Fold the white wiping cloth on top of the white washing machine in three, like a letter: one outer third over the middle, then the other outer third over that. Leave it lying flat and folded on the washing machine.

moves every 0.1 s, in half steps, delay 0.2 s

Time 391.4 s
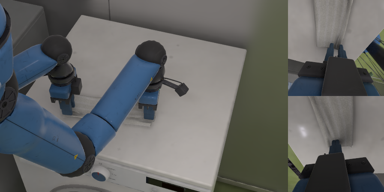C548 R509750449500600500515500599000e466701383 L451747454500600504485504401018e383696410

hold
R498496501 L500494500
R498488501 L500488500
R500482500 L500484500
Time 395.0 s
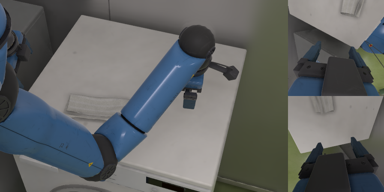C548 R537711443506593537514462592094e480698378 L422712462507591541486542410094e363705400

R524470491514500498500 L472470512518498497500
R517480495510500497500 L480478510514500498500
R510488497506500498500 L487488506508500500500
R504494501
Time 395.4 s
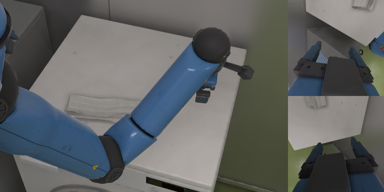C548 R542704441507588547513452587094e483697376 L415705465508584553487554417094e360706398

hold
R500500500
L500498500
hold
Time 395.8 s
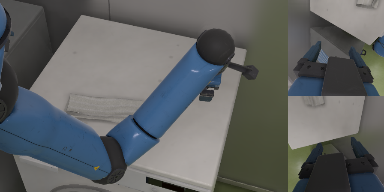C548 R544703441507587549513450586094e483696376 L413704466509582556487557419094e359707397

hold
hold
hold
hold
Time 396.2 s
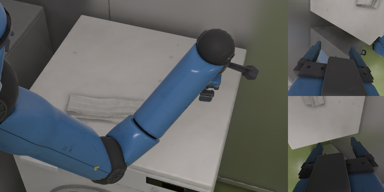C548 R544703441507587549513450586094e483697376 L414704466508582556487557419094e359707397

hold
hold
hold
hold
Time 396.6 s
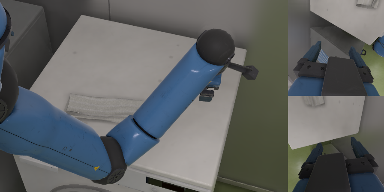C548 R544703441507587549513450586094e483697376 L414704466508582556487557419094e359707397

hold
hold
hold
hold
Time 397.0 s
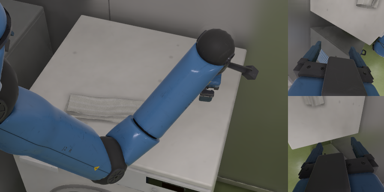C548 R544703441507587549513450586094e483697376 L414704466508582556487557419094e359707397

hold
hold
hold
hold
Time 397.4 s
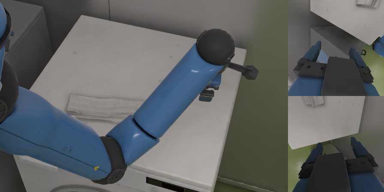C548 R544703441507587549513450586094e483697376 L414704466508582556487557419094e359707397

done
